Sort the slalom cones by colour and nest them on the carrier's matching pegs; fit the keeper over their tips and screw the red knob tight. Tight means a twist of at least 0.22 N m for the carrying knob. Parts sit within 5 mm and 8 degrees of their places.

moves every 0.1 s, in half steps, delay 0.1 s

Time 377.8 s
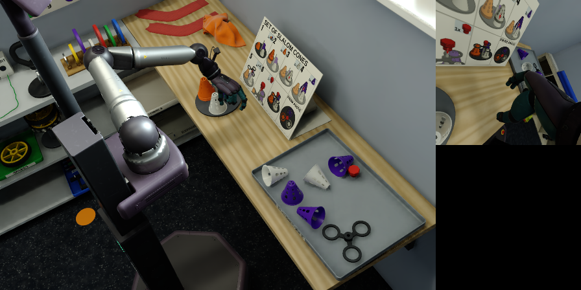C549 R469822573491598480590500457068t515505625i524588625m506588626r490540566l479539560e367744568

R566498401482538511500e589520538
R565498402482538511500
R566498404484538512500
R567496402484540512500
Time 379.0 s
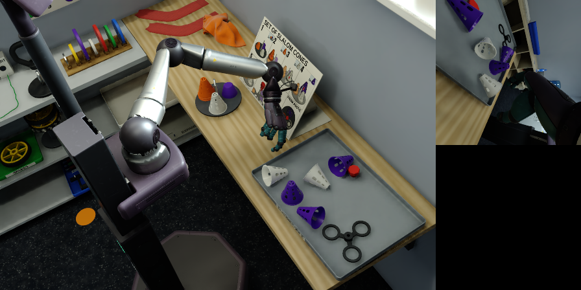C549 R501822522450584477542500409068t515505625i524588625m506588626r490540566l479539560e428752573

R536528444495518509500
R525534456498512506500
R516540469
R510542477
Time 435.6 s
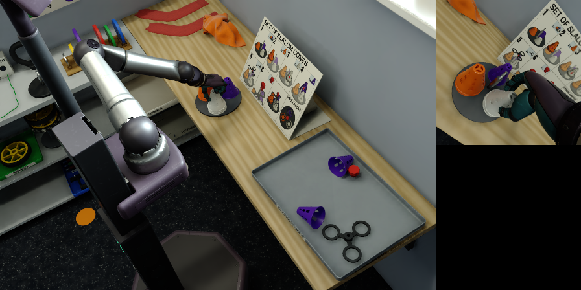C549 R448836606500600500579500562040t515517625i524571625m506572625r490541561l479540555e360734561

R501500498500490500500
R501502498
hold
R500502497
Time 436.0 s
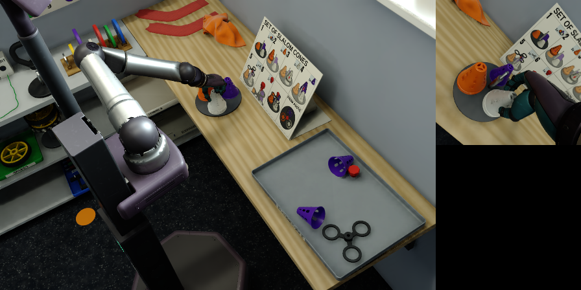C549 R448836606500600500576500565040t515517625i524571625m506572625r490541561l479540555e360736562

R500504497
R500506497
R500506497
R500506497
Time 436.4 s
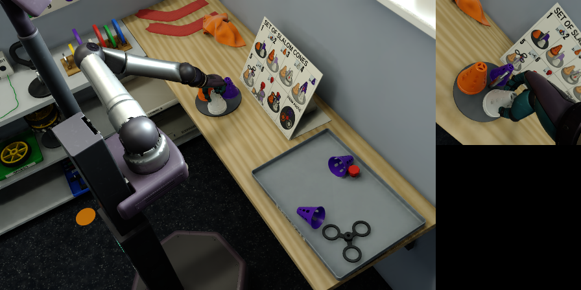C549 R448837606500600500576500565040t515517625i524571625m506572625r490541561l479540555e360736562

R500498497
hold
hold
hold
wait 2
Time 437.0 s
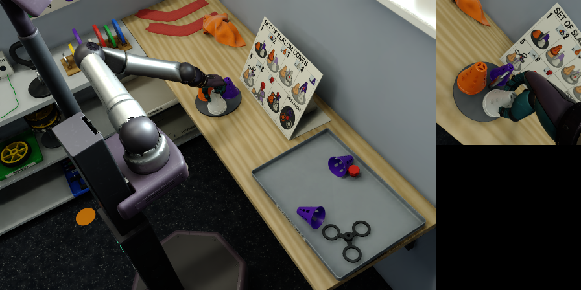C549 R448836606500600500576500565040t515516625i524571625m506572626r490541561l479540555e360736562

R500500497t500504500i499498500
Rt500501500i500499500m500499500
Rt500498500i500502500m500502500
Rt500496500i500504500m500504500
Rt500494500i500509500m500508500r500500501
Rt500493500i500511500m500510500r500500502l500500502
Rt500497500i500508500m500507500r500499503
Rr500499503
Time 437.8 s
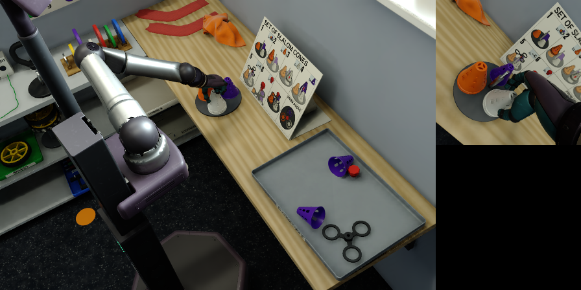C549 R448837606500600500576500565057t515510625i524581625m506582626r490541562l479539556e360736562

Rr500500502l500500502
Rr500500502
hold
Rl501500501
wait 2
Rt500504500i500495500m500495500
hold
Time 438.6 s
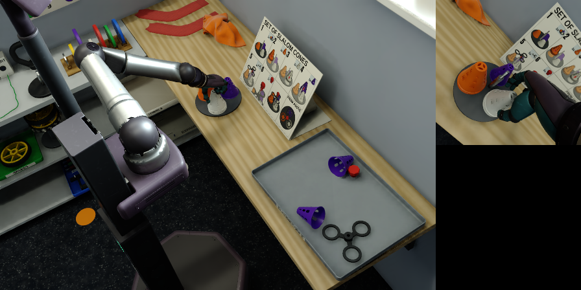C549 R448837606500600500576500565057t515511625i524582625m506582626r490540566l479539559e360736562

Ri500495500m500495500
Rt500503500i500495500m500495500
Rt500504500i500495500m500494500
Ri500495500m500494500
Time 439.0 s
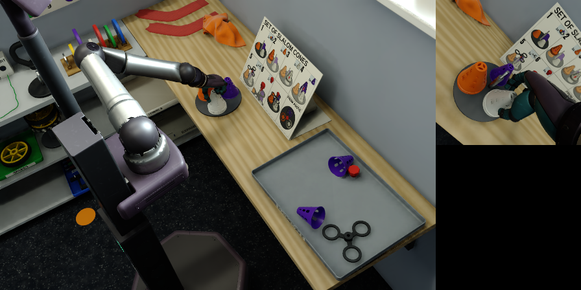C549 R448837606500600500576500565045t515515625i524575626m506575626r490540566l479539559e360736562

Rt500504500i500494500m500494500
Rt500500499i500494500m500499500
Ri500494500
Rt500505499i499499499m500497499
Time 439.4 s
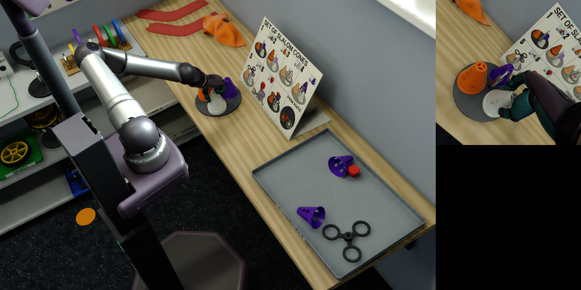C549 R448837606500600500576500565042t515515624i524570626m506572626r490540566l479539559e360736562

Rt500508499r500500498l500500498
Ri499500499m500497499r500500497
Ri500498500l500500497
Rt500505500r500500497
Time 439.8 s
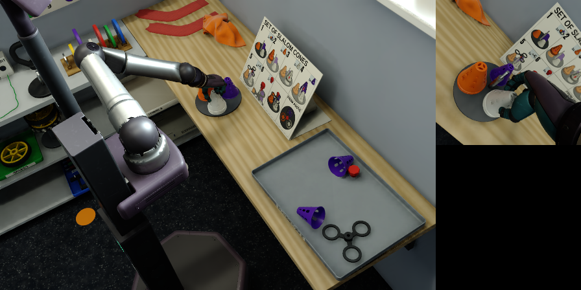C549 R448837606500600500576500565040t515517624i524571625m506572626r491540563l479539556e360736562

Rm500496499l500501498
hold
Rr499501499
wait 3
R500498497
R500496497501498498500
hold
R500496497500494500500
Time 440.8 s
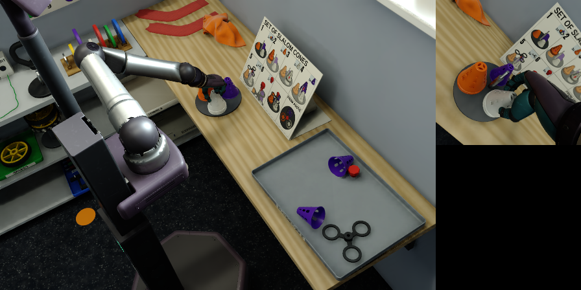C549 R448836606500600500575500566040t515516624i524570625m506572625r490541561l478540555e359736562

R501496498500492500500
R501496498500490500500
R501496498500490500500
R498498499502490501500
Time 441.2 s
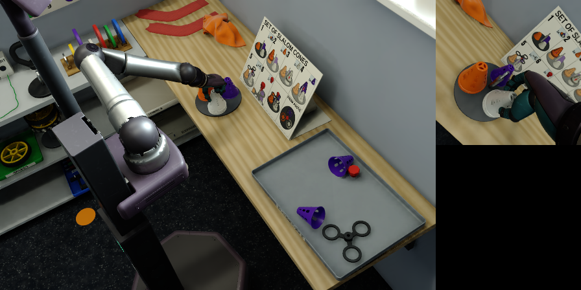C549 R448836606500600500572500569040t515516624i524570625m506572625r490541561l478540555e359738562

R498498499502488501500
R500500497500488500500
R500498497500490500500
R500500497
